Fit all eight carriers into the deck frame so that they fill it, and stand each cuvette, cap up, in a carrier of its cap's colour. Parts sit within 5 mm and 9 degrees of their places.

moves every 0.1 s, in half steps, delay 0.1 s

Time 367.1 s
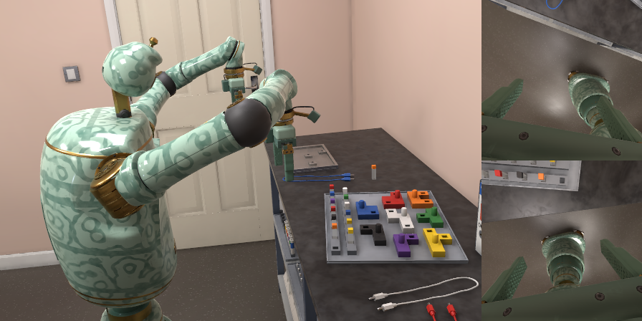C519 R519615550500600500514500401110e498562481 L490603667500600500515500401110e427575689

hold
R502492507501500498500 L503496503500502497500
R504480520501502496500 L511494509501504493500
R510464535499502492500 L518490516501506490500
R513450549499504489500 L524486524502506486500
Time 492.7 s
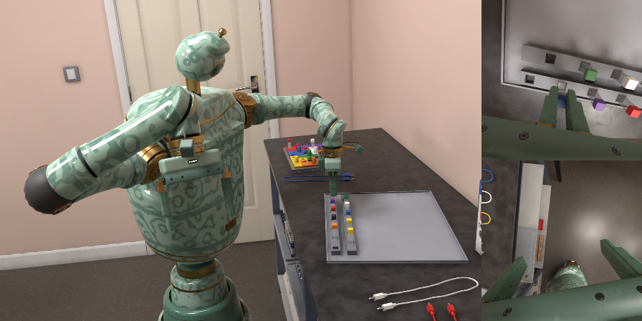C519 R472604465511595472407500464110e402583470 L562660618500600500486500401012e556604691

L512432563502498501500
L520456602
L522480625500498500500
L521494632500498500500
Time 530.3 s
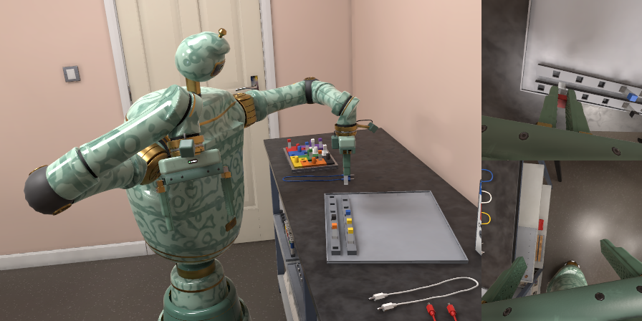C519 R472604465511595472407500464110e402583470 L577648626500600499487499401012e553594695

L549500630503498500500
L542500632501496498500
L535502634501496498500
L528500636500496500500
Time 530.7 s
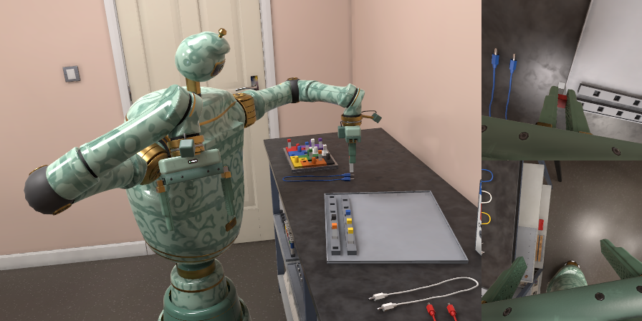C519 R472604465511595472407500464110e402583470 L586648657500600499489499401012e539595709

L520500636502496501500
L510500638503496500500
L500500638503496500500
L488500636501494498500e431512533
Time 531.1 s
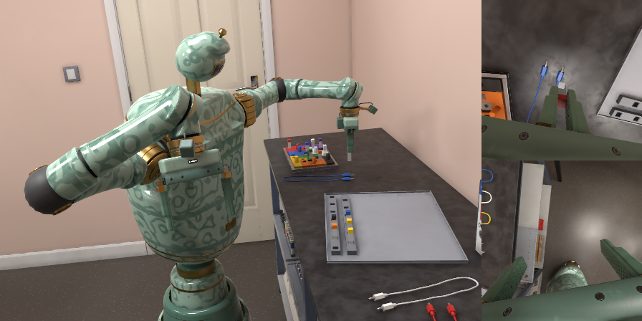C519 R472604465511595472407500464110e402583470 L587648682499600500492500400012e525595718

L481500635501494498500
L473500632500494500500
L465500631502494501500
L458500631503494500500e439508516
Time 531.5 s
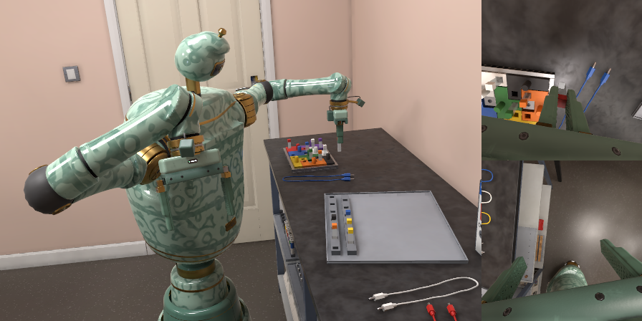C519 R472604465511595472407500464110e402583470 L581648709499600499496499400012e511597722

L453500631503494500500e443516511
L447500626e448516508
L444500623502494501500e454516505
L445498619503494500500e465512504
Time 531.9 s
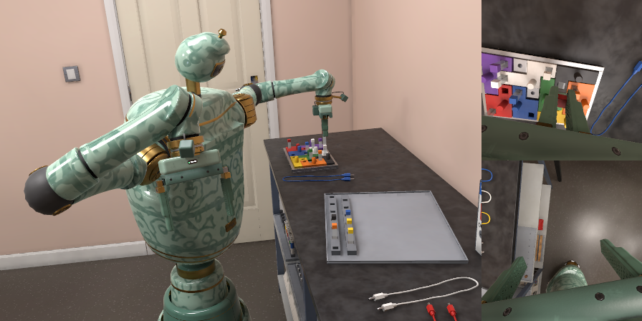C519 R472604465511595472407500464110e402583470 L570648736499600499500499400012e499600724

L444500613503494500500e476508503
L450502597503494500500e485506503
L459504581e492508501
L473512556503496500500e496514499
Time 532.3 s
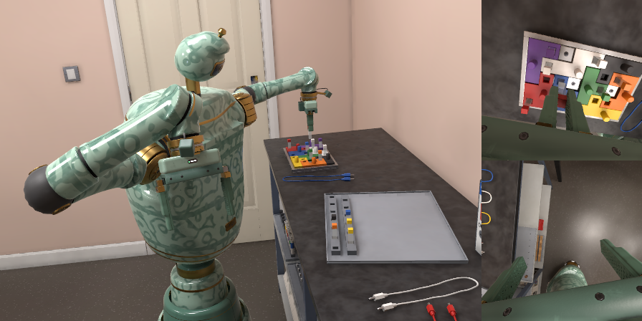C519 R472604465511595472407500464110e402583470 L559649756499600499503499400012e495602724

L482516532
L494514513
L499508504
hold
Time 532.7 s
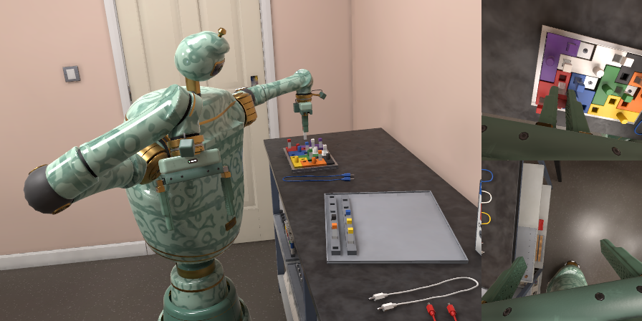C519 R472604465511595472407500464110e402583470 L557651760499600500505500400012e495604724

hold
hold
L497506497
L494514495
L495528496
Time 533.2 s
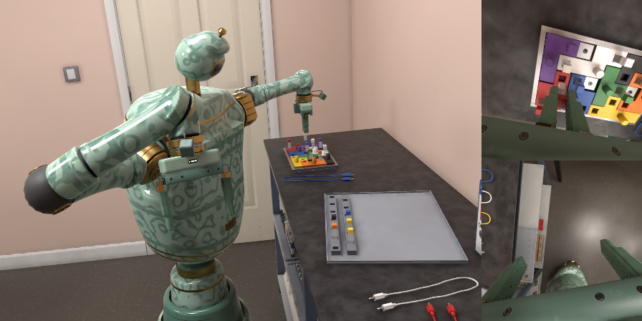C519 R472604465511595472407500464110e402583470 L556653760499600500505500400012e494605724

L498542499
L500550500
L499548502e503524497
L500534500e501524496
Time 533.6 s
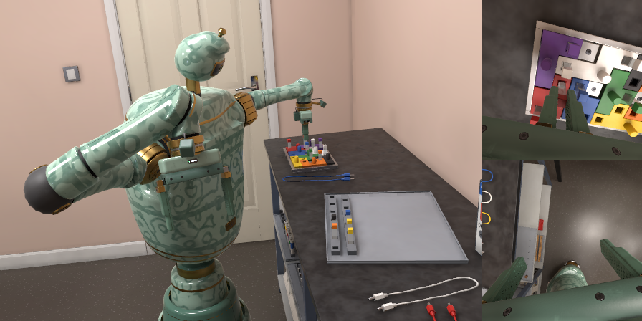C519 R472604465511595472407500464110e402583470 L556663760499600500505500400012e494608724

L500520500e500514497
L500508500
hold
hold
